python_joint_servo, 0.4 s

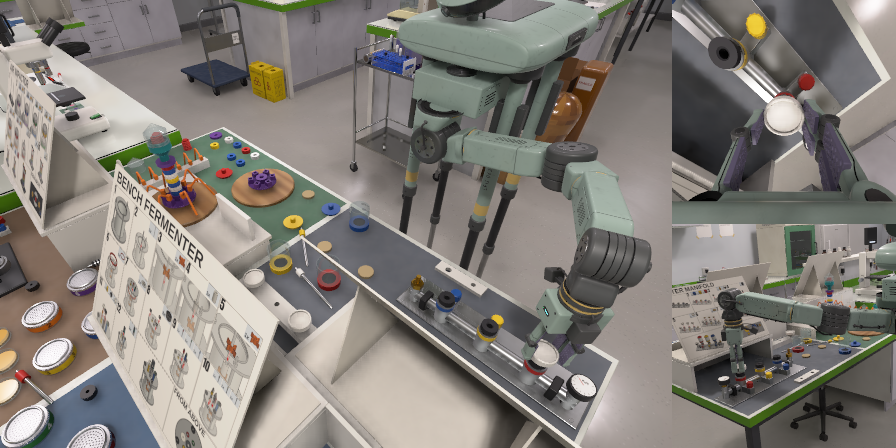R joints -89 103 84 68 80 100 154, 591 496 108, 0 0 -100, -71 71 0, 48. Torso joints 581. Base. Camera 1098 486 729, -52 -54 -66, -71 70 -2
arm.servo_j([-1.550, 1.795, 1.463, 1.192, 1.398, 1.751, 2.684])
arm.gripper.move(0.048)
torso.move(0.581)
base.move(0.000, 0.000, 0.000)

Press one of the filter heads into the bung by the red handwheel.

arm.servo_j([-1.551, 1.795, 1.462, 1.193, 1.397, 1.750, 2.684])
arm.gripper.move(0.062)
